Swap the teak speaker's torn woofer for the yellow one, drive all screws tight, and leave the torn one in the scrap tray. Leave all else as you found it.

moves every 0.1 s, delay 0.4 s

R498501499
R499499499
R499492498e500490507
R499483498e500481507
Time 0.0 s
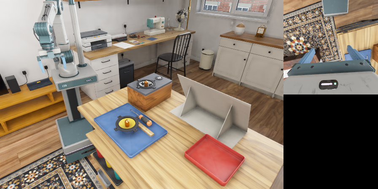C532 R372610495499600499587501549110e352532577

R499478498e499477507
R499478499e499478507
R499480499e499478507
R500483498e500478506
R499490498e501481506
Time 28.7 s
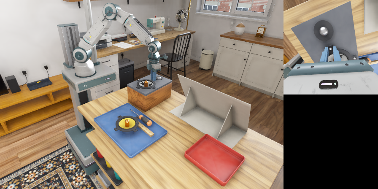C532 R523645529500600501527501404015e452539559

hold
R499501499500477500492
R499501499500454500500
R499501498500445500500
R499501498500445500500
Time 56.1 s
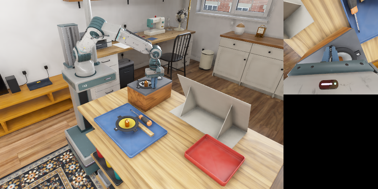C532 R524645503501600500410501456008e437555505

R499502499500522500507
R499502499501544500500
R499501500501553499500e518496518
R499500499500555500500
R499501499500555500500
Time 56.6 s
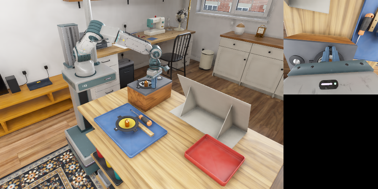C532 R524645503501600500430501428015e436556503

R499501500500555500500
R498500499500554500500
R498500499500554500500
R499501499500555500500e518500518
R499501499501555500500
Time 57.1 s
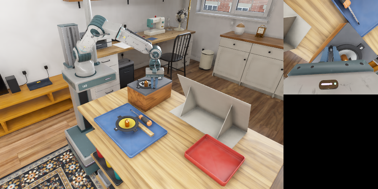C532 R524645503501600499403501523015e439551510

R499501498500555500500
R499500499500555500500
R499500501500554500500
R498501500500554500500
R498501499500555500500
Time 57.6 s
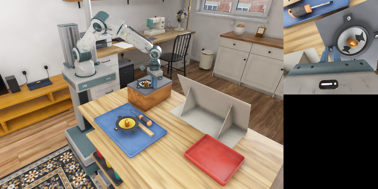C532 R523645502500600499471501596015e442547518

R499501499501555500500
R499500499501554499500
R498500499500554500500
R498501500500555500500
R500502500500555500500
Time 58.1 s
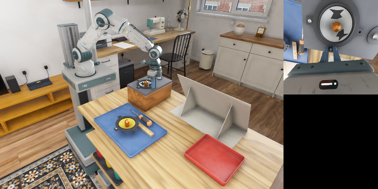C532 R523645502499600500568501573015e446544526

R500501499500555500500
R499501499500555500500
R498501499500554500500
R498501499500554500500e515507517
R499501499500555500500
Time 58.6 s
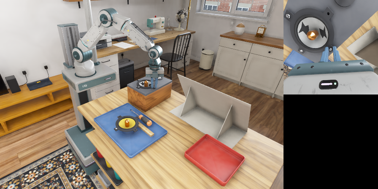C532 R523645503499600501595501468015e450543534

R499502499500555499500
R499502499500554499500
R498501499500551500500
R498501499500532500500
R499501499500511500500
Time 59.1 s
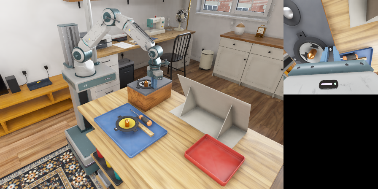C532 R523645504500600501530501405015e454544541

hold
hold
R499501499500476500493
R498500499501453500500
R498500499501446500500
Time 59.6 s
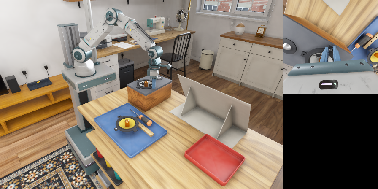C532 R524645504501600500482501402015e456544545

R498500498500445500500
R498500498500445500500
R498500498500445500497
R498500498500445500500
R498500498500445500500
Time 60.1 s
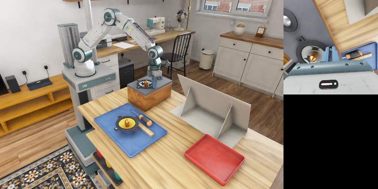C532 R523645504500600501555501416009e453544540

R499500498500446500500
R499500498500446500500
R499500498500445499500e502509488
R499500498500445499500
R499500498500445500500
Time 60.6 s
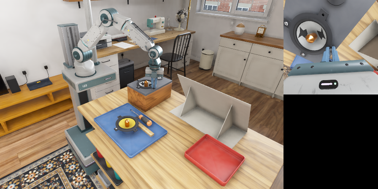C532 R522645503499600500600501505008e449543532

R499500499500445500500
R500501499500445500500
R500501499500445500500
R500501499500445500500
R500501499500446500500
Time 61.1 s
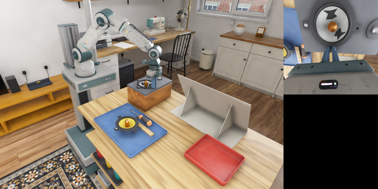C532 R523645503499600499546501589008e444545524

R500501499500446499500
R499501499501445499500
R499501499501445500500
R499501499500445500500e507516489
R499501499500445499500
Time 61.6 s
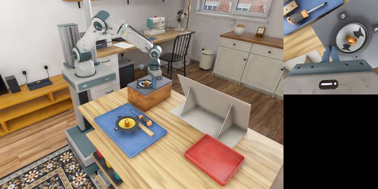C532 R523645502500600498446501584008e441547516

R499501500500445499500
R499501500500445500500
R499501500500445500500
R499501500500446500500
R498501500500449500500
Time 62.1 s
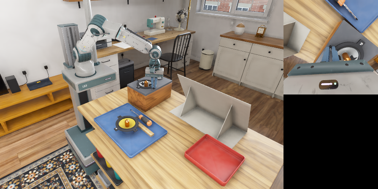C532 R524645503501600499400501496008e437552508

R498501499501468500500
R498501499501493500507
R498501499500522500500e516503509
R499501500500544500500
R499501500501554500500
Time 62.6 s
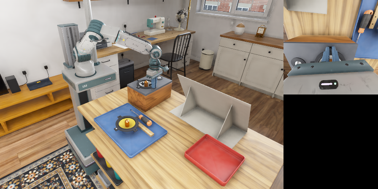C532 R524645503501600500441501419008e435557502

R499501500500555499500
R499501499500555500500
R499501499500555500500
R500501499500555500500
R499501500501554500500
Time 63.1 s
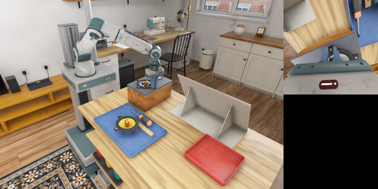C532 R524645503501600500402501481015e437553506

R499501500500554500500
R498501499500555500500
R499501500500555500500e518502518
R499501499500555500500
R499501499501555500500
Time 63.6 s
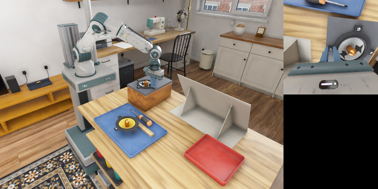C532 R524645502500600499434501575015e441548515

R499501499500554500500
R499501499500554500500
R498501499500555500500
R498500498500555500500
R499500498500555500500
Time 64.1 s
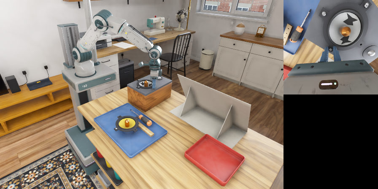C532 R523645502499600499532501595015e444545522

R499501499500555500500
R499501499500554500500
R499501499500554500500
R499500500500555499500
R499501500500555499500
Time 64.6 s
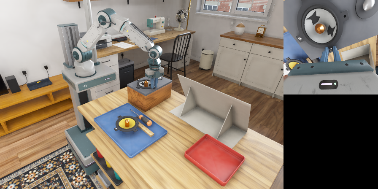C532 R523645503499600500600501510015e448544531

R498501499500554500500
R498501499501554500500
R499501499500555500500
R499501499500555500500e516509518
R499502500500551500500
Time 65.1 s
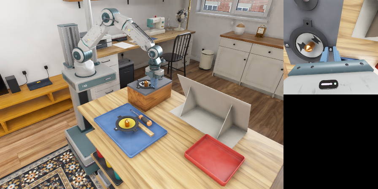C532 R523645503500600501559501419015e452543539

R498502499500532500500
hold
hold
hold
R499500499500477500492
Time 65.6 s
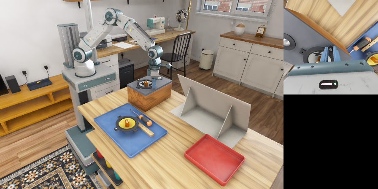C532 R523645504501600501483501401015e456544545

R499500499500454500500
R499501499501445500500
R499501499501445500500
R499500499500445500500
R499500498500445499500
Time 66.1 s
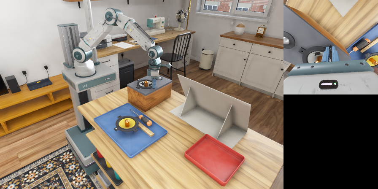C532 R523645504500600501516501401008e454544543

R499500498500445499500
R499500499500446500500
R498500499500446500500
R498501499500445500500
R499501499500445500500
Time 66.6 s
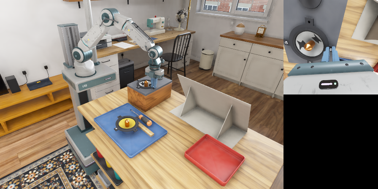C532 R523645503500600501594501465009e450543535

R499500499501445500500e504510488
R499500499501445500500
R499500499500445500500
R499500499500446500500
R499501499500446500500
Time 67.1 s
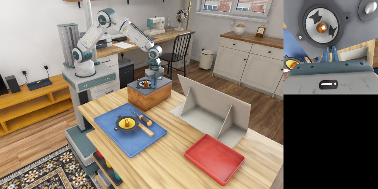C532 R523645503499600500578501563009e446544527

R499501499500445499500
R499501498500445499500
R499501498500445500500
R499501498500445500500e506515489
R499501499500445500500
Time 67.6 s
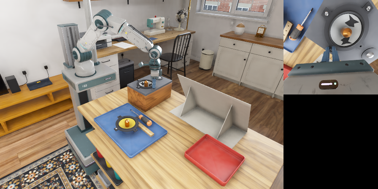C532 R523645502500600499485501599009e442546519

R499501499500446500500
R499501499500446499500
R499501499500445499500
R499501499500445500500
R499501499500445500500e509519490
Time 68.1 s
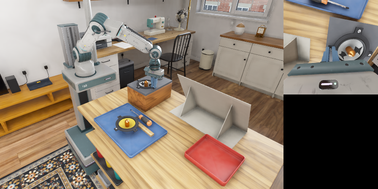C532 R524645503500600499407501537009e439550511

R499501499500445500500
R499501499501449500500
R499501499501469500500
R499501499500493499506
R499501499500522499500
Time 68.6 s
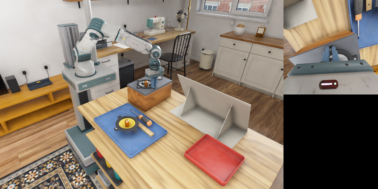C532 R524645503501600500422501438009e436556503

R499501499500544500500
R499501500500553500500
R499500500500555500500
R498500499501555500500
R498501499500555500500
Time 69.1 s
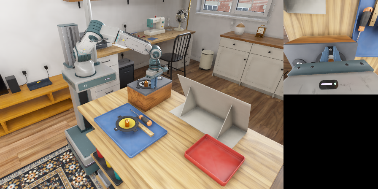C532 R524645503501600500413501452015e436556503

R499501499500555500500e518498519
R499500500500554500500
R499500498500555500500
R499501499500555500500
R499501500500554500500
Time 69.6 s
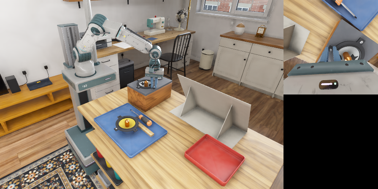C532 R524645503501600499409501542015e439550511

R498501500501554500500
R498501499501555500500
R498500499500555500500
R499500499500555500500
R499501500500555500500
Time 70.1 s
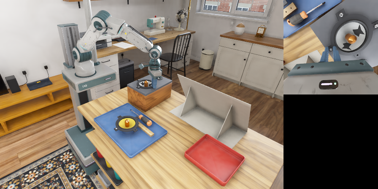C532 R523645502500600499491501600015e443546519

R499501499500554500500e517505517
R499501499500554500500
R498501498500555500500
R499501500500555500500
R499501500501554500500
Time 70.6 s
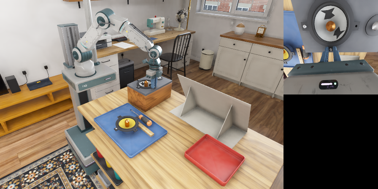C532 R523645503499600500581501558015e446544527

R499501499501554500500
R498501498500555500500
R499501499500555500500
R499501499500555500500
R499501499500555500500
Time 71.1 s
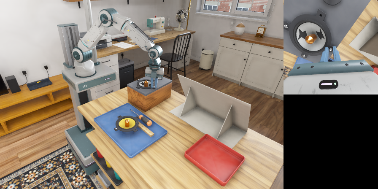C532 R523645503499600501591501459015e450543535

R498501499500554500500
R498501499500550500500
R499501499500532500500
hold
hold
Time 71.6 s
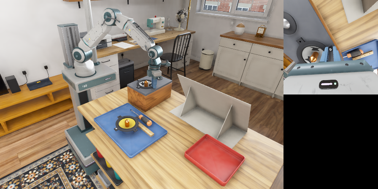C532 R523645504501600501501501400015e454544543

R498501499500500500500
hold
R499501499500496500493
R499501499500477500500
R499501498500456500500
R499501498500446500500
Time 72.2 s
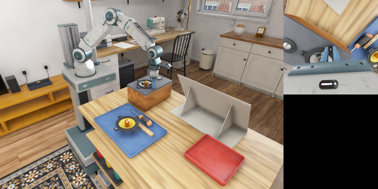C532 R523645504501600501482501402015e456544545

R499501498500445500497
R499501498500446500500e501505488
R499501498500445500500
R499501499501445500500
R499501499501445500500
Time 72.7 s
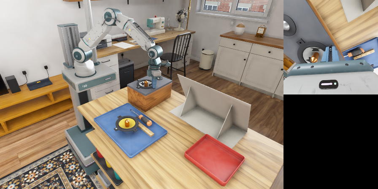C532 R523645504500600501555501417008e453544540

R499501499500445500500
R499501499500446499500
R499501499500446500500
R499501498500445500500
R498501498500445500500
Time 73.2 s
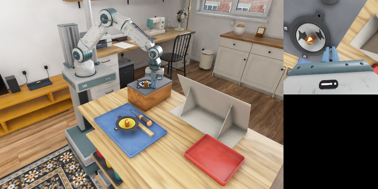C532 R522645503499600500600501506008e448543531

R498501498501445500500
R498501499500445500500
R499501499500446500500
R499501499500446500500
R499501499500445500500
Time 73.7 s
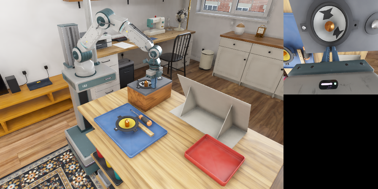C532 R523645502499600499555501584008e444545524

R499501499500445500500e506515488
R499501499500445500500
R499501499500445500500
R499501498500445500500
R499501498501446500500
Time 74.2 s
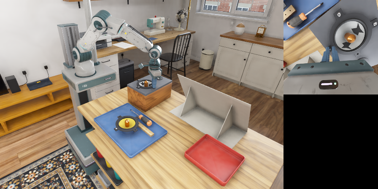C532 R523645502500600499446501584008e441548515

R499501498501446500500
R499501499500445499500
R499501499500445499500
R499501499500445500500
R499502499500449500500
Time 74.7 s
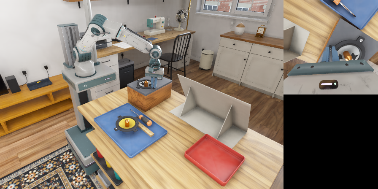C532 R524645503500600500400500496008e438553507

R499502499501469499500
R499502499501493499507e513510502
R499501499500521500500
R499501499500544500500
R499500501500554500500
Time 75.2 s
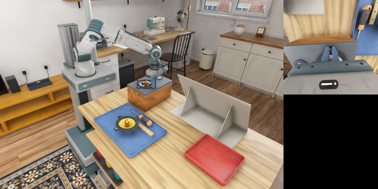C532 R524645504501600500439501421008e435557501

R499500500500555500500
R499501499500555500500
R499501499500555500500
R498501500500555500500e518498518
R498501499500554500500
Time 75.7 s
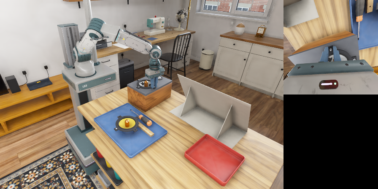C532 R524645503501600500402501481015e437553507

R499501498500554500500
R499500499500555500500
R499500500501555500500
R498501499500555500500
R498501499500555500500
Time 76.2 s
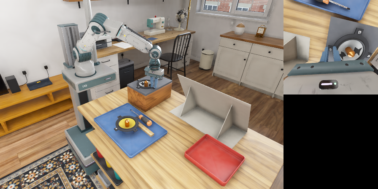C532 R524645502500600499427501568015e440548514

R499501500500554500500
R499501499500554500500
R499501498500555500500
R499501499500555500500
R499501500500554500500
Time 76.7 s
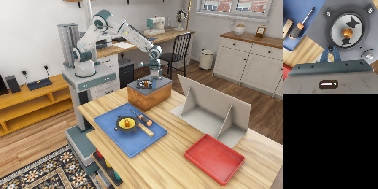C532 R523645502499600499522501598015e444545523

R499501499500554500500
R498501499500555500500e515505517
R498500499500555499500
R499500499500555499500
R499501499500555500500
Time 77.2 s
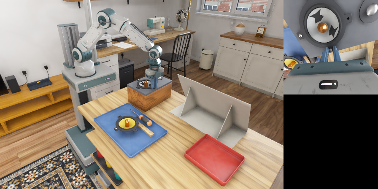C532 R523645503499600500595501531015e448544531

R499501499501554500500
R499501498500554500500
R499501499500555500500
R499501500500555500500
R498501499500551500500
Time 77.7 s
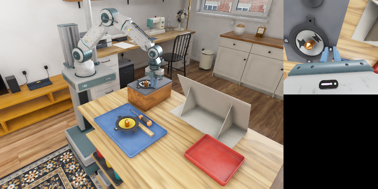C532 R523645503500600501567501426015e452543538

R498501499500531500500
R499501499500511500500
hold
hold
R499501499500476500492
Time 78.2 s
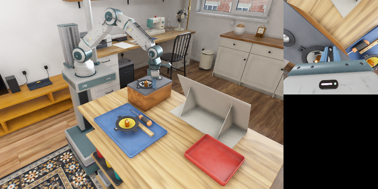C532 R523645504501600501484501401015e455544545

R499501499500453500500
R498501498500446500500
R498501498500445500500
R498501498501445500500
R499501498501445500500
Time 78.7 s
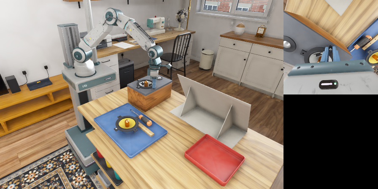C532 R523645504500600501506501400009e454544543

R499501498500445500500
R499501498500445500500e502507489
R499501498500446500500
R499501498500446499500
R499501498500445500500
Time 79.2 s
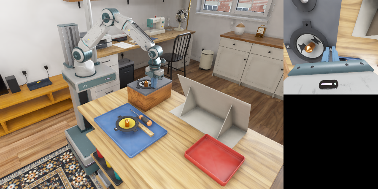C532 R523645503499600501589501455008e450543535

R499501498500445500500
R499501498500445500500
R499501499500445500500
R499501499500445500500
R499501499500445500500
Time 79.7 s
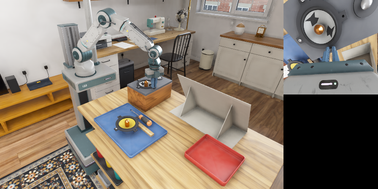C532 R522645503499600500584501555008e446544527

R499501499500446500500
R499501498501446500500
R499501499501445500500e505515488
R499501499500445499500
R499501499500445499500
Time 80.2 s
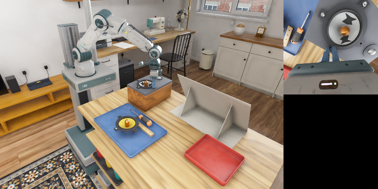C532 R523645502499600499485501599008e442546519

R499501499500445500500
R499501499500446500500
R499501499500446500500
R499501499500445500500
R499501499501445499500
